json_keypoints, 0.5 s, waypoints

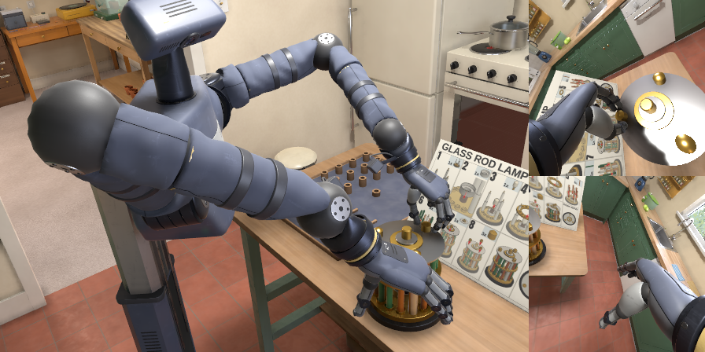R 414 -372 339, 0 0 -100, 100 0 0, 96, tips 15 -12 123, 21 106 124, 4 106 125, -13 107 122, -28 104 102. L 560 16 205, 0 0 -100, -79 62 0, 29, tips 15 -25 125, 24 -69 125, 6 -68 125, -10 -41 64, -21 -39 59. Base. Camera 287 -917 892, -8 87 -49, 99 3 -11
{"right": {"points": [414.1, -372.1, 459.4, 356.0, -372.0, 339.4, 472.0, -371.9, 339.3], "thumb": [14.9, -12.0, 123.1], "index": [21.1, 105.7, 124.2], "middle": [3.9, 106.2, 125.3], "ring": [-12.6, 106.7, 121.6], "little": [-28.2, 104.4, 102.2]}, "left": {"points": [560.2, 16.2, 325.0, 541.3, 31.5, 205.0, 579.6, 1.3, 205.0], "thumb": [15.2, -24.7, 124.5], "index": [23.6, -68.6, 125.3], "middle": [6.5, -68.3, 124.8], "ring": [-10.2, -40.8, 63.8], "little": [-21.0, -38.6, 58.7]}, "base": [0.0, 0.0, 0.000]}

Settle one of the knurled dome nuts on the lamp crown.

{"right": {"points": [413.4, -372.2, 460.2, 355.3, -372.2, 340.2, 471.3, -372.1, 340.1]}, "left": {"points": [557.9, 11.4, 371.5, 537.1, 23.6, 251.4, 579.6, -0.6, 251.6], "thumb": [15.4, -24.7, 124.5], "index": [23.6, -68.7, 125.3], "ring": [-10.2, -39.7, 66.1], "little": [-20.8, -38.6, 59.0]}}
